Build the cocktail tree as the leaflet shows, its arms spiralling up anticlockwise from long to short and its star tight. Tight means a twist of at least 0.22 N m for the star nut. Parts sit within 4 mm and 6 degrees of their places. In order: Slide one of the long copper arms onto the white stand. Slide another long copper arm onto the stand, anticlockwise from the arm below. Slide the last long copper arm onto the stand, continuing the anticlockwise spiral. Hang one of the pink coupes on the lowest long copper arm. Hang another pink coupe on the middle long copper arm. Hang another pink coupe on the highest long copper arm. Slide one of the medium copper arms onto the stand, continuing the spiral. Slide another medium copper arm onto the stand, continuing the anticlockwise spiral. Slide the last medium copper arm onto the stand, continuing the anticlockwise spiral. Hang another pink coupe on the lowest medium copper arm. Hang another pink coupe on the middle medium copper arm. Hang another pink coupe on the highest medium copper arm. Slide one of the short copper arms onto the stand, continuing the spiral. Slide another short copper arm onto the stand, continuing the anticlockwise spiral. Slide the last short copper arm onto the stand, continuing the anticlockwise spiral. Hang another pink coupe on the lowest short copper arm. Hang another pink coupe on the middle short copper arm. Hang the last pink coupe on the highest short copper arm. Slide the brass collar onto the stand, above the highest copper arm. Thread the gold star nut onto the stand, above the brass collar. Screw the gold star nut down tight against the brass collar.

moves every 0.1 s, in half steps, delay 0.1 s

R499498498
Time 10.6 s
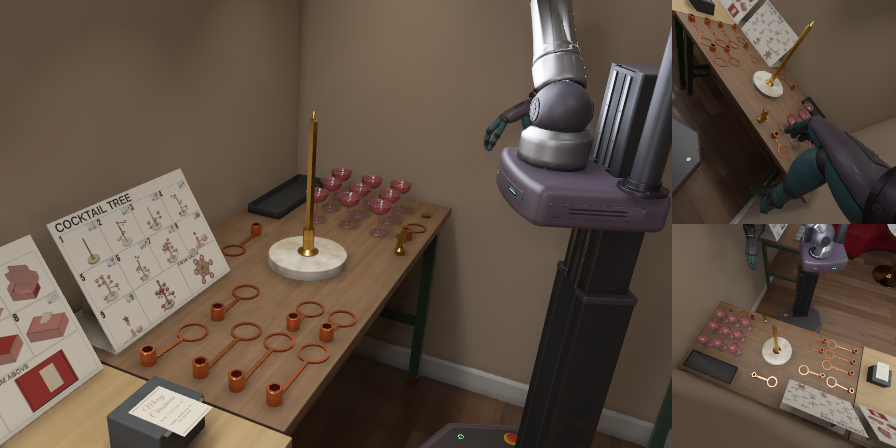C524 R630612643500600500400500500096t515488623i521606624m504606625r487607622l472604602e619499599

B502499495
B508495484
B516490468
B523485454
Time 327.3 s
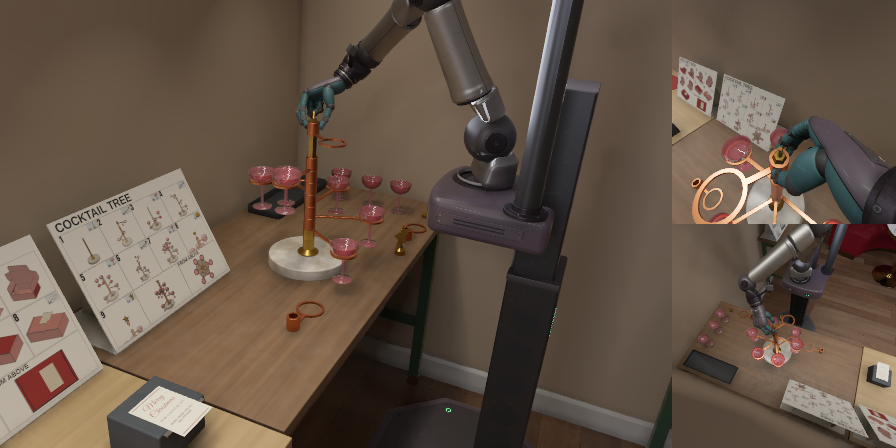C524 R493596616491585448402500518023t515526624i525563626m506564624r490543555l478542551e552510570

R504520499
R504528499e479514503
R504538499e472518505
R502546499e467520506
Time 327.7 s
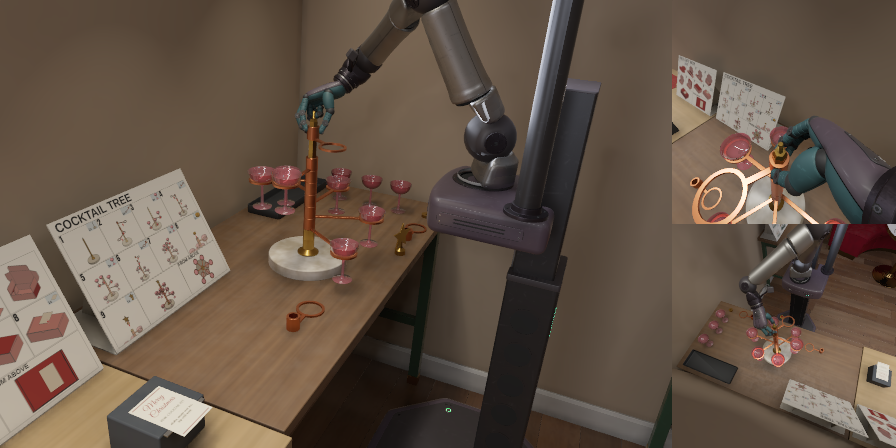C524 R493601616491585448402500518023t515526624i525563626m506564624r490543555l478542551e549512571

R502546499
R502540499
R502530499
R502520499
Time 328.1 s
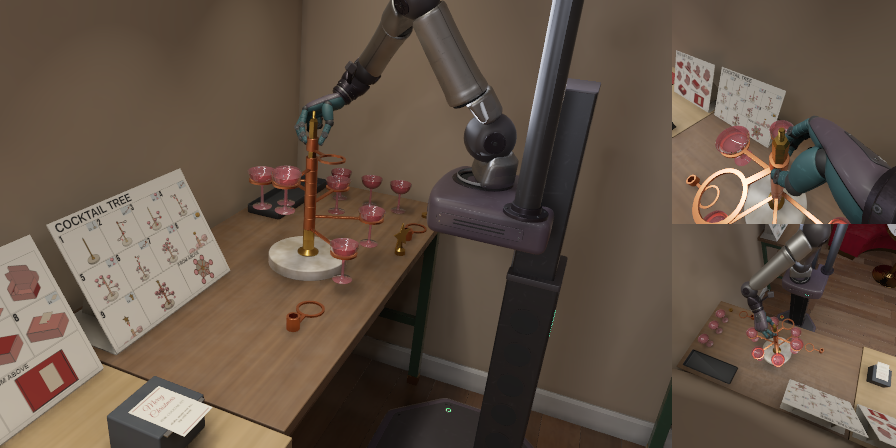C524 R493608616491585448402500518023t515526624i525563626m506564624r490543555l478542551e545515573

R502516499
R502514499
R502512499t507531488i495477490m500489496
R502510500
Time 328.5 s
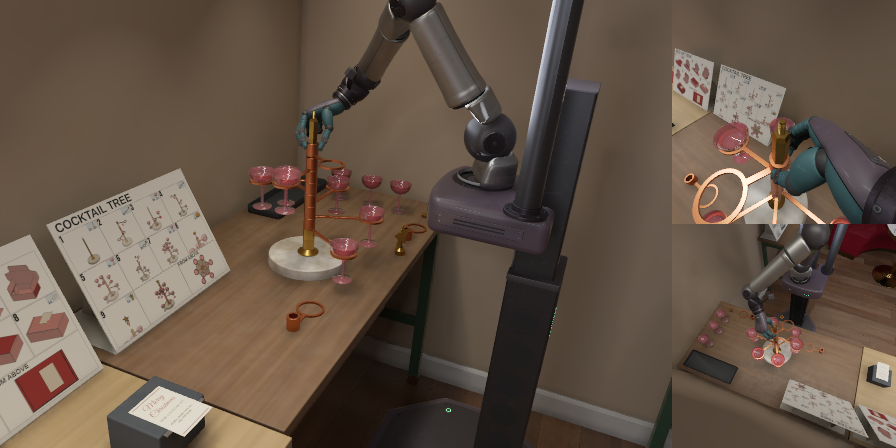C524 R493611616491585448402500518023t515525624i525563626m506564624r490543555l478542551e544516573

R502506500
Ri499477491m500490496
hold
hold
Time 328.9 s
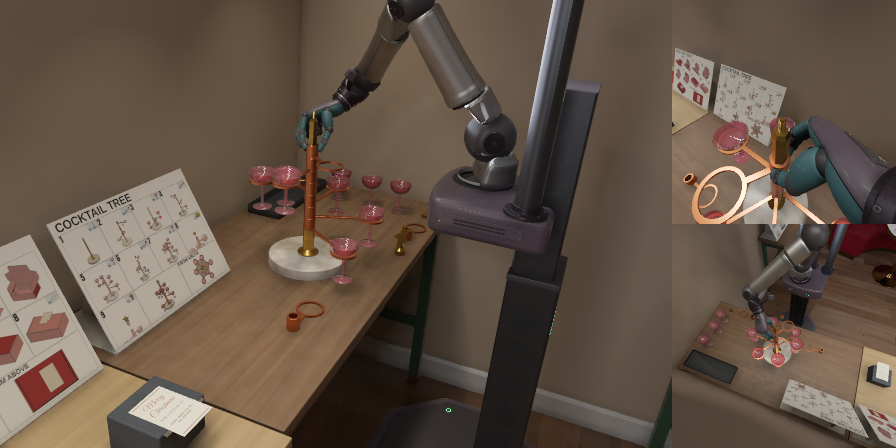C524 R493612616491585448402500517023t516525624i524563626m506564624r490543555l478542551e543516574

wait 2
R502502499t502517496i497488496m500495498
Rt499500500i499500500m500499500
Rt500498500i500502500m500502500
Rt500496500i501504500m500505500
R502502499t500492499i500513499m500512500r500499502l500499501
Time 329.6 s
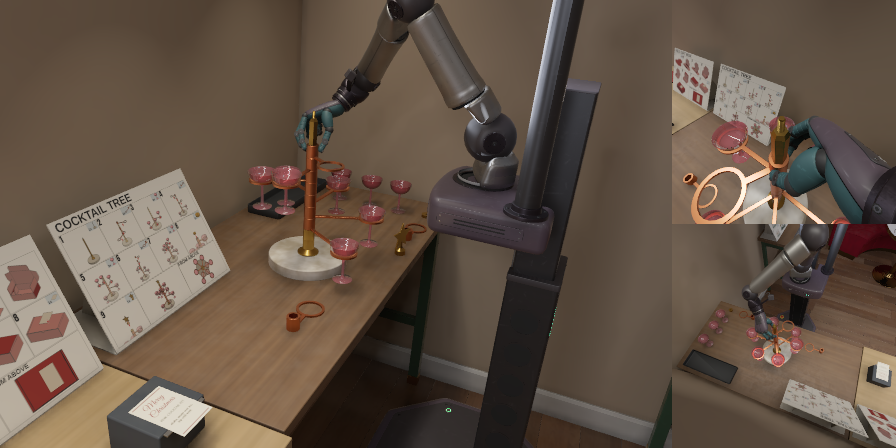C524 R493612616491585448402500518028t516522624i524565626m506566624r490543555l478542551e543516574

Rt500479499i500524499m500524501r500498506l501498505
Rt499484500i499520499m500520501r500499504l500499503
Rt499491500m500511501r500497504l501498506
Rr500499505
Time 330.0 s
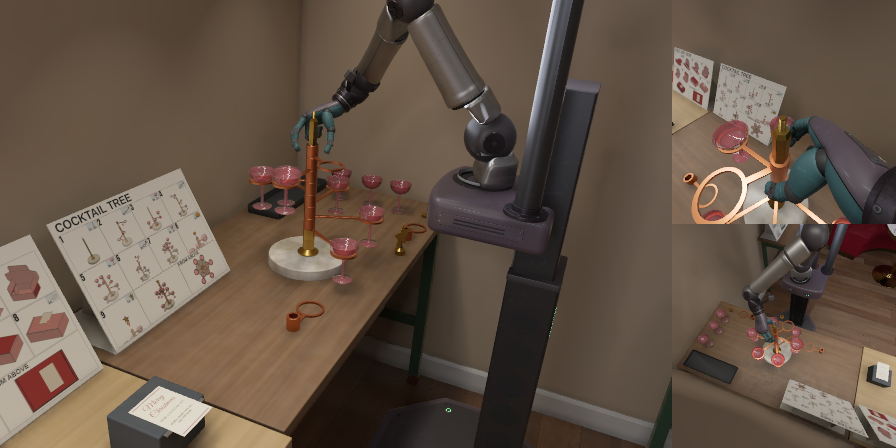C524 R493612616491585448402500518067t516505624i524587625m506587625r490541560l478541554e543516574

hold
Ri500499500l500500502
Rr500500502
hold
Rr500500501
hold
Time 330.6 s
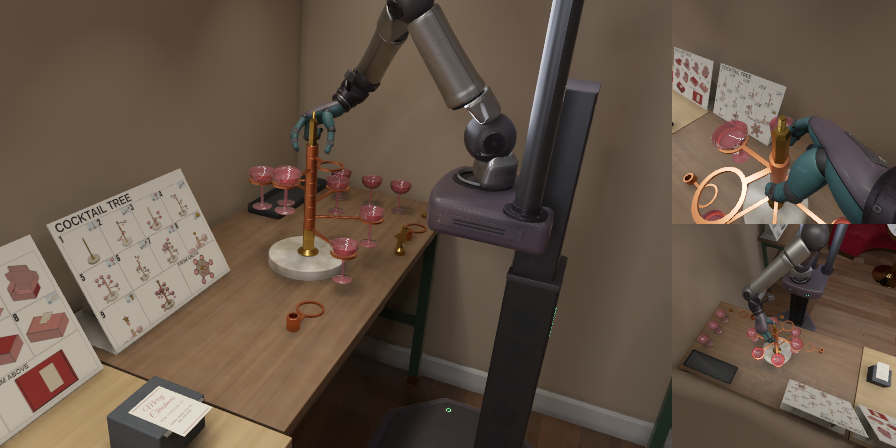C524 R493612616491585448402500518067t515505624i524587625m506587625r490540566l478539559e543516574

hold
R504498507
R506498518
R508494535
R512492551e482516528
R520490567500496500500e479522542
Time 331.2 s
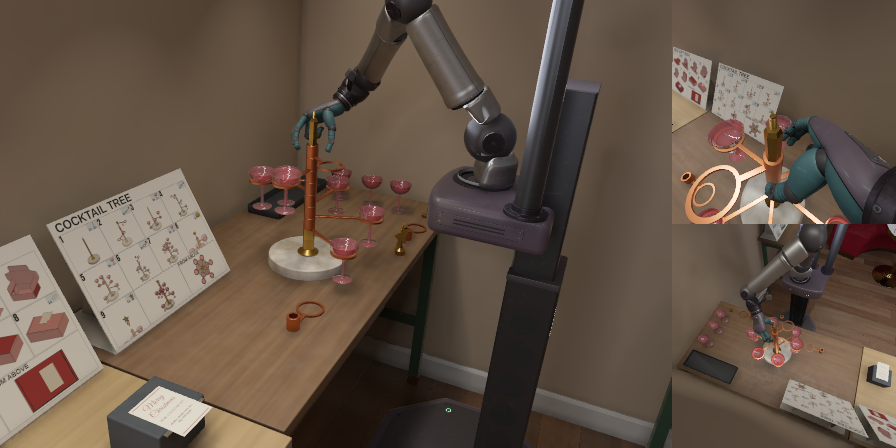C524 R494611621491585448402500517067t515505624i524587625m506587625r490540566l478539559e541518577

R533492581502492500500e477526556
R550500585502482500500e479532573
R568508581502472500500e480536584
R584518575502464500500e483542591
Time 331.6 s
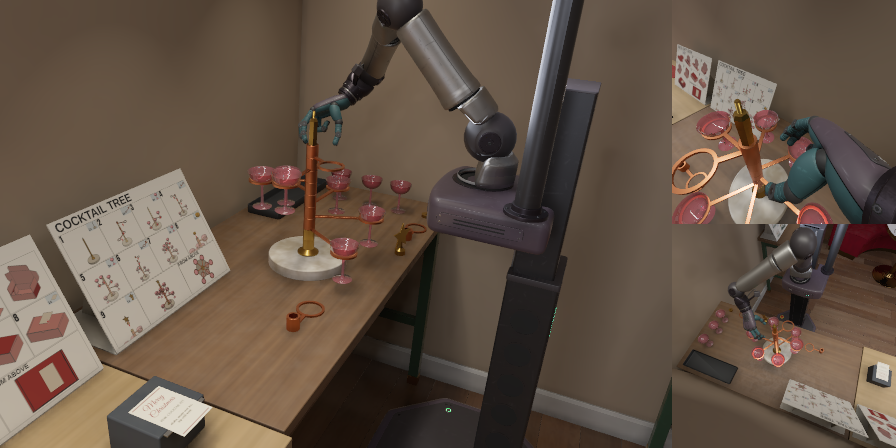C524 R501611634495586448400500509067t515505624i524587625m506587625r490540566l478539559e538523588

R593524571502460500500e489544592
R596530568504458501500e493548591
R597532564504456501500e498550588
R594534559504456501500e512542588
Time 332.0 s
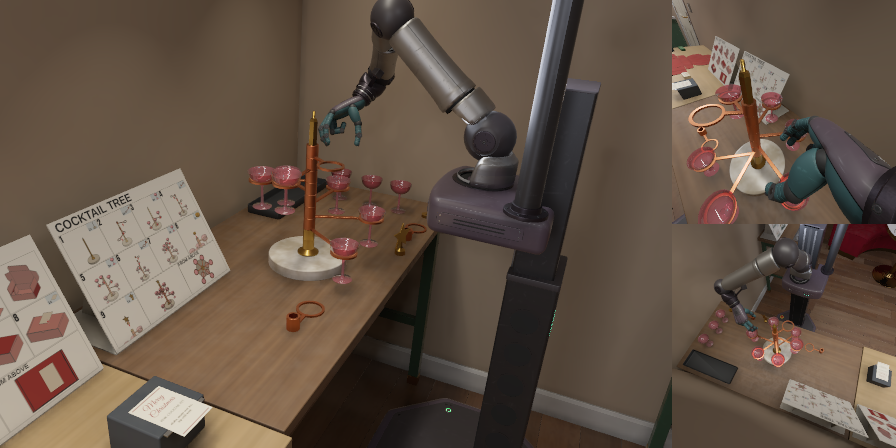C524 R515615645506586450401500488067t515505624i524587625m506587625r490540566l478539559e536528599

R593536557502456500500e525534587
R593538555502456500500e537530588
R593542555502456500500e539532582
R593552549504456501500
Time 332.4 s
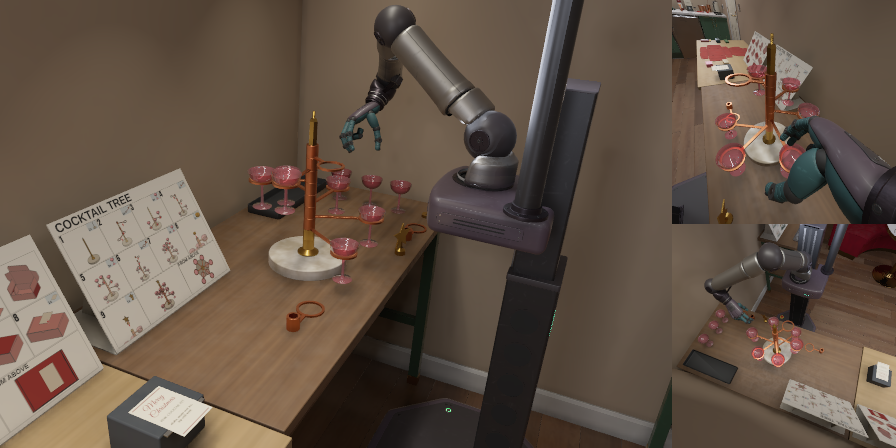C524 R531622655518587455407500462067t515505624i524587625m506587625r490540566l478539559e540535614

R590560542504458501500
R589570533502458500500
R587578524500458500500
R584586518500458500500e501564546
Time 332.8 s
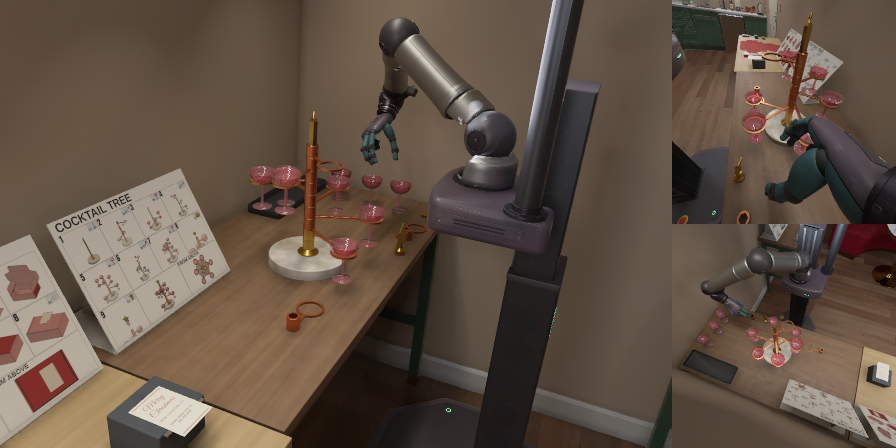C524 R547632663528588462420500441067t515505624i524587625m506587625r490540566l478539559e544542626

R580590510500460500500e496564538
R573596504502464500500e493566533
R566600500502468500500e494566530
R553606495502472500500e495570528
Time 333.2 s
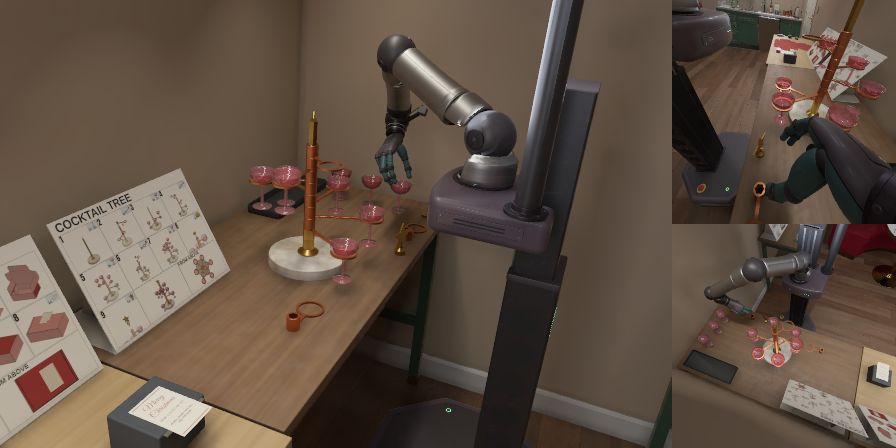C524 R560648665536588469435499424067t515505624i524587625m506587625r490540566l478539559e544553633

R542610490500476500500e494572523
R526606486500482500500e493570519
R519598484500486500500e492564514
R510582484502490500500e495554511
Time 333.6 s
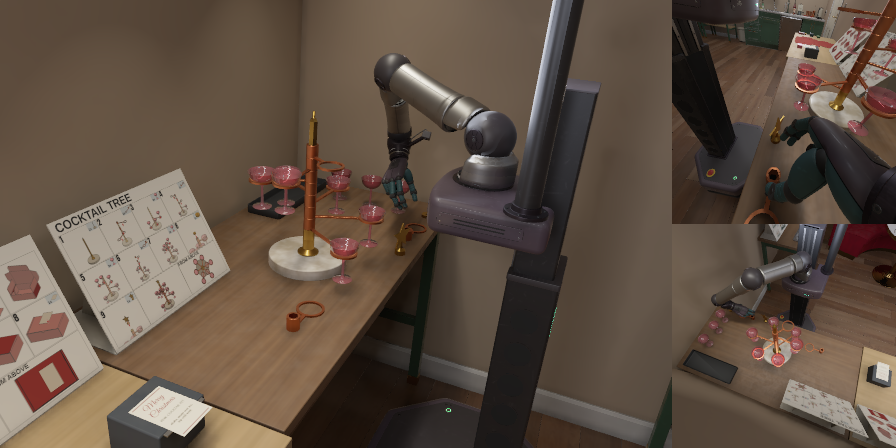C524 R567669664540588474447499415067t515505624i524587625m506587625r490540566l478539559e543568638

R505568487e496544507
R502548490502496500500
R501532494
R501518496
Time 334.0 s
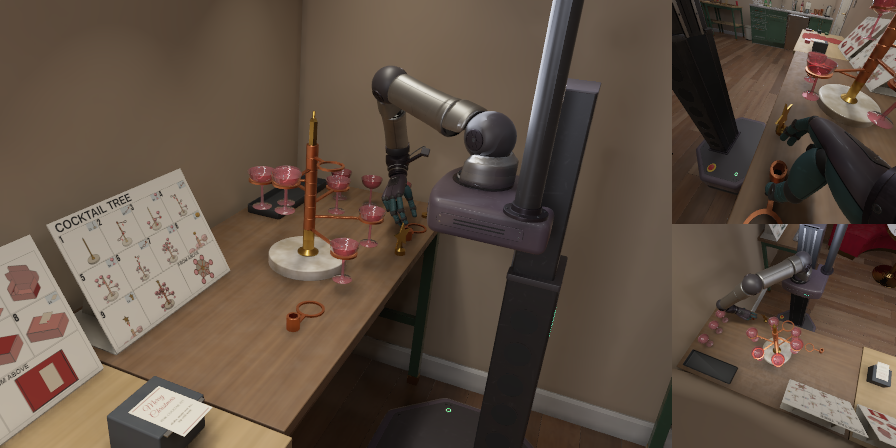C524 R568678662540588476449499414067t515505624i524587625m506587625r490540566l478539559e543573639

hold
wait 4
R499498498
hold
hold
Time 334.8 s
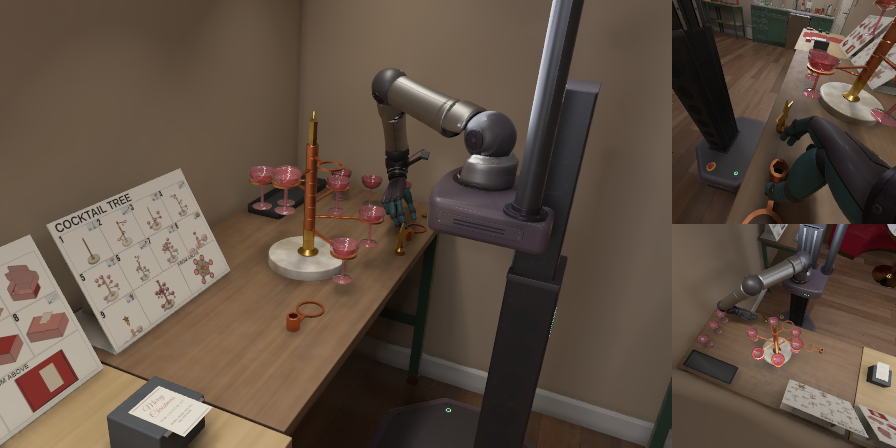C524 R568680662540588476449500414067t515505624i524587625m506587625r490540566l478539559e543575640

hold
R500502498
R500506500
R500514500
R500520502
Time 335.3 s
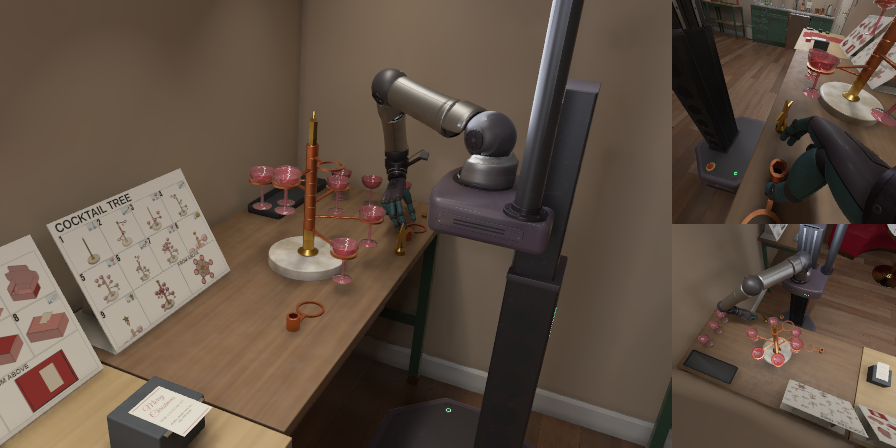C524 R567680662540588476449500414067t515505624i524587625m506587625r490540566l478539559e543575640

R501526502
R502530500
R502532500
R500530500
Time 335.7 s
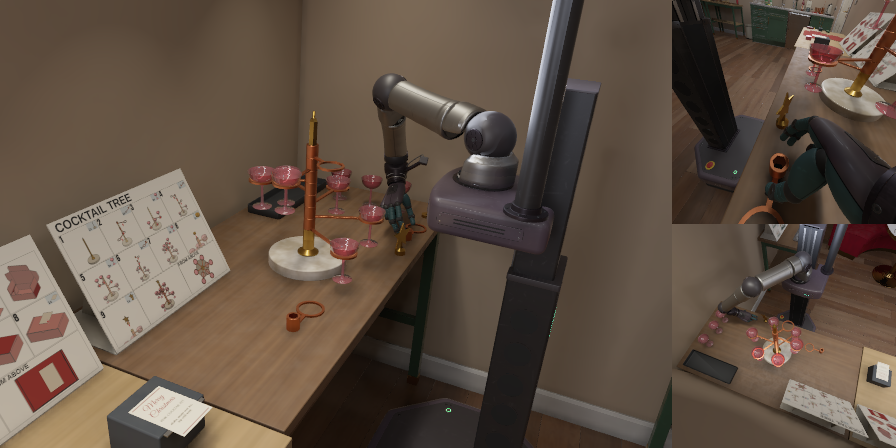C524 R567685663540588476449500414067t515505624i524587625m506587625r490540566l478539559e544578641

R500522498
R500514498
R500506498
hold
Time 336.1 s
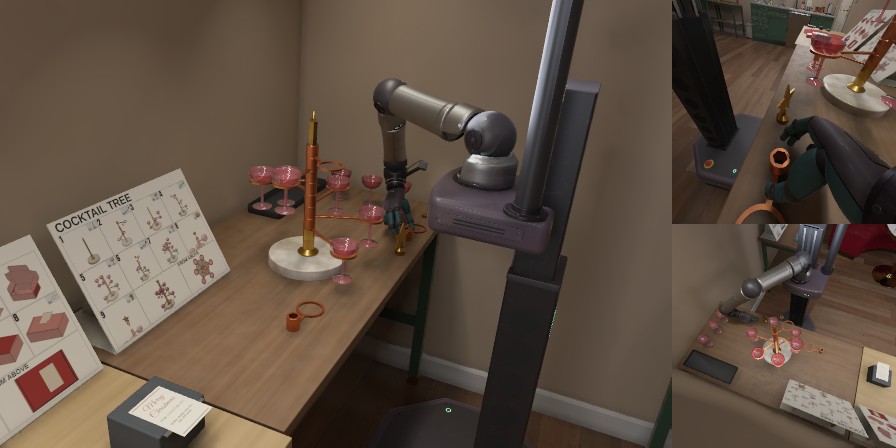C524 R567689663540588476449500414067t515505624i524587625m506587625r490540566l478539559e544582642

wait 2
Rt500506500i500494500m500495500
hold
Rt500506500i500494500m500495500
Rt500505500i500494500m500495500
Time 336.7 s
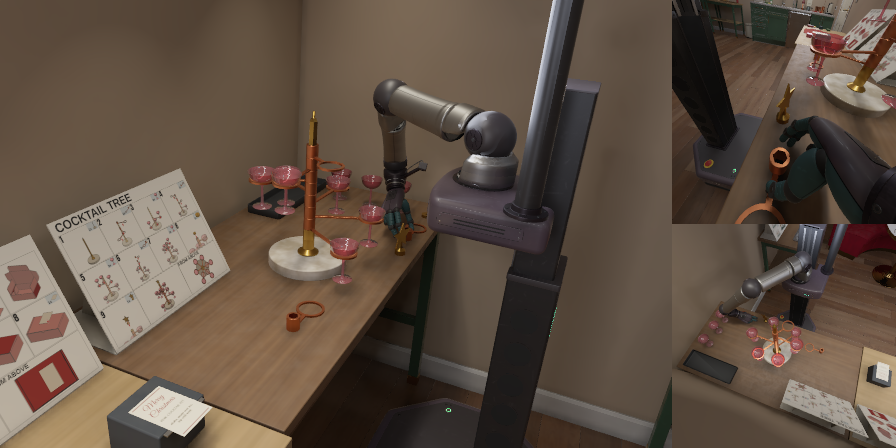C524 R567689663540588476449500414057t515510624i524582625m506583625r490540566l478539559e544582642

Rt500505500m500495500
Ri500495500m500495500
Rt500504500i500495500m500495500
Rt500504500m500495500
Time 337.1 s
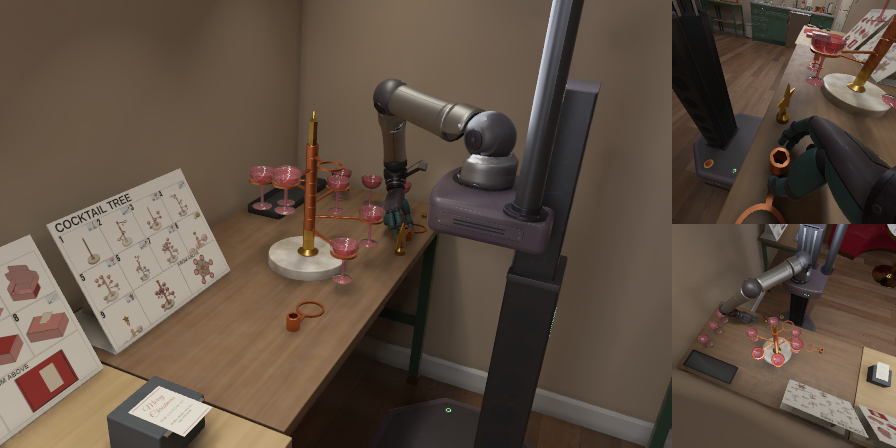C524 R567689663540588476449500414048t515515624i524577625m506578625r490540566l478539559e544582642

Rt500504500i500496500m500495500
Rt500504500i500496500m500495500
Rt500504500i500496500m500495500
Rt500504500i500496500m500495500
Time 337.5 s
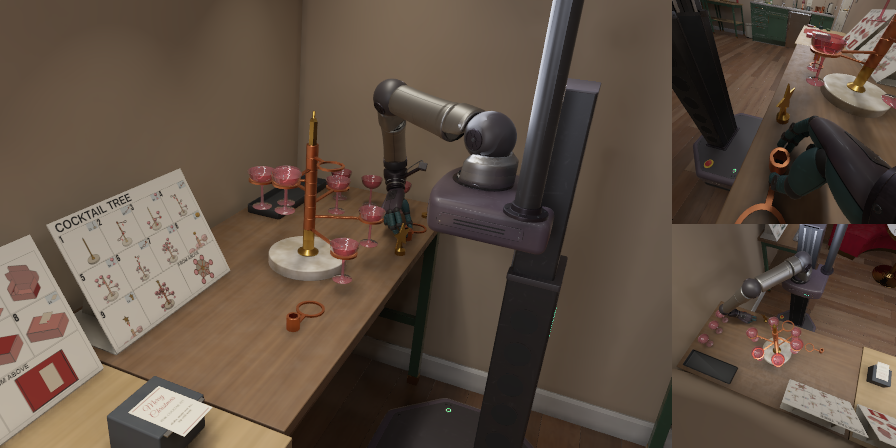C524 R567689663540588476449500414036t515520624i524571625m506571625r490540566l478539559e544582642

Rt500504500i500496500m500495500
Rt500504500i500496500m500495500
Rt500504500i500496500m500499500
Rt499499500i500496500
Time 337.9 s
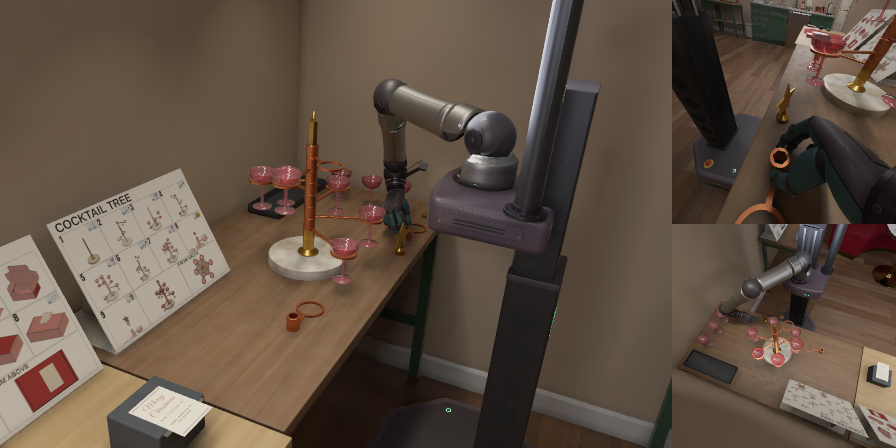C524 R567689663540588476449500414028t516524624i524566625m506567626r490540566l478539559e544582642

Rt500505499i500499500m500496499
Rt501518495i499493498m500490496r500501498l501500498
Rt503530490i498488496m500485494r500500497
Rt503532488i498486495m500484493r500500497l501500497
Ri498485495m499484493r500500497
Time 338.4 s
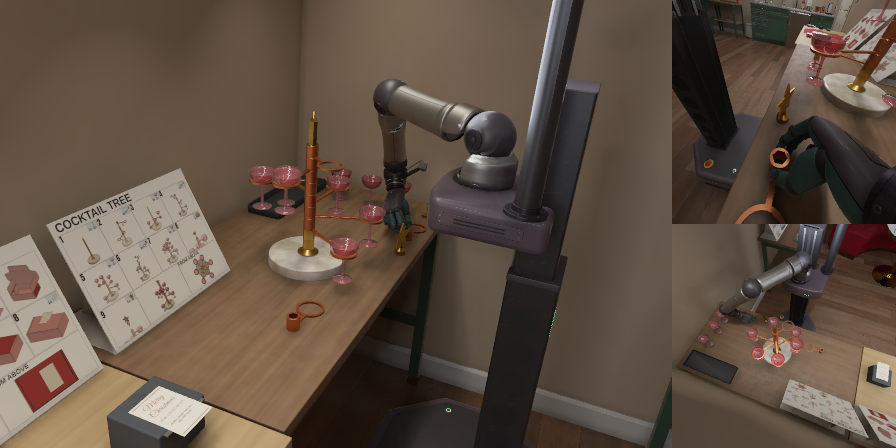C524 R567689663540588476449500414024t515526624i524565625m507565625r490540563l479539557e544582642

Rm499483493r500500497l500500498
Rr500500497l500500498
R500492498i497484495m500485494r500500497l500501498
R500482498500502500500e493492494
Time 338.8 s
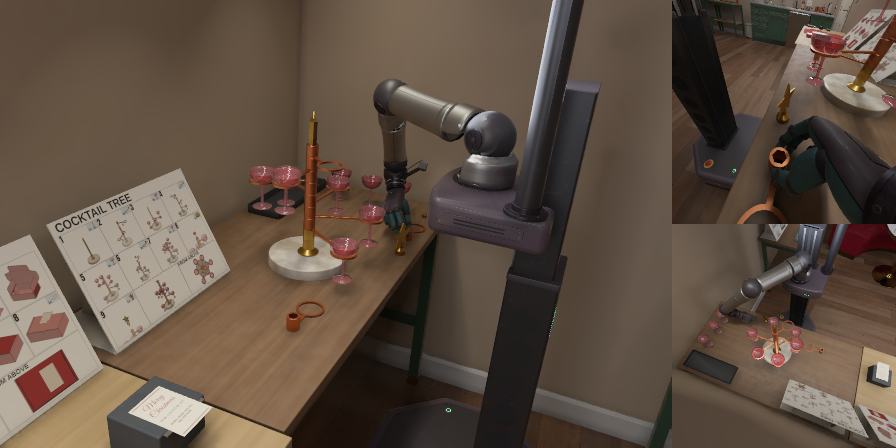C524 R567689663540588476449500414023t515527624i525565625m506564625r490540560l479539555e544582642

R499468498r500501497l500501498
R498454500500504500500
R500438502500504500500
R501424504500506500500t505530489i497484494m499484493r499501499l500501498
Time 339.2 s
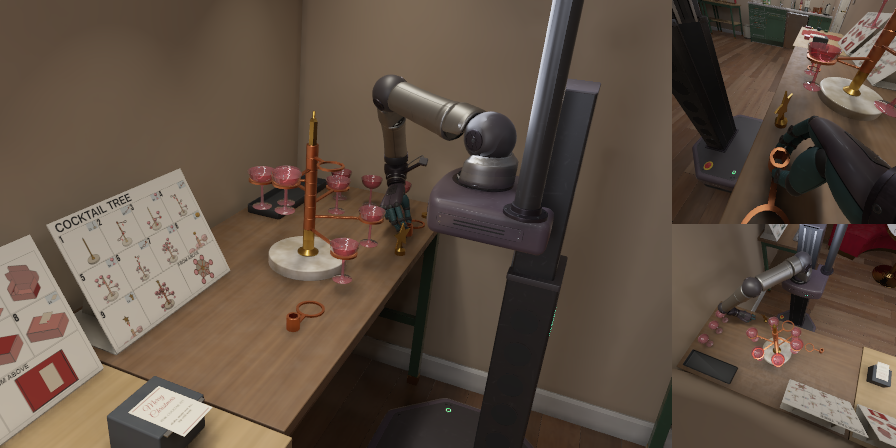C524 R567682663540588475448499415023t514527624i524565625m507565625r490541557l479541552e544577641

R499408504500508500500e497436487
R497396503500510500500e496430483
R493388502500510498500r500501499e497426479
R490386499500512498500e502424476
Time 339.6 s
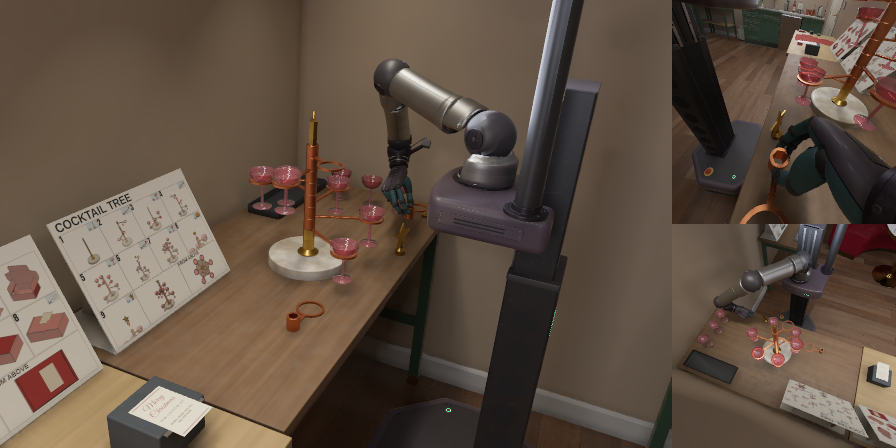C524 R566666664538588473444499417023t514527624i524564625m506565625r490542557l478541551e543565638

R486384497500514500500e503422472
R481382493500516500500e504422468
R476380490500518500500e505424464
R471382486498518500500t506531488r500501499e506426460
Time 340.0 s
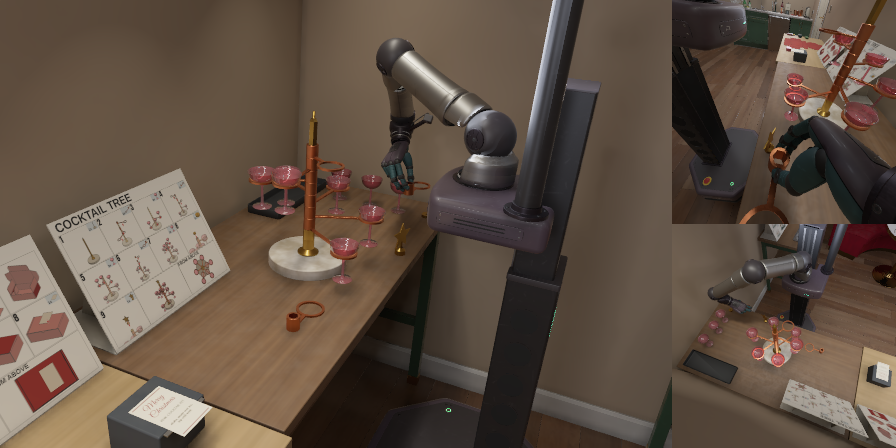C524 R564649663536588471438500422023t514527624i524564625m506565625r490542556l478541551e544555634

R463384482498520500500e518420461
R457386481500522500500e527416459
R452390477500524500500e526420455
R449394474500524498500e521426452
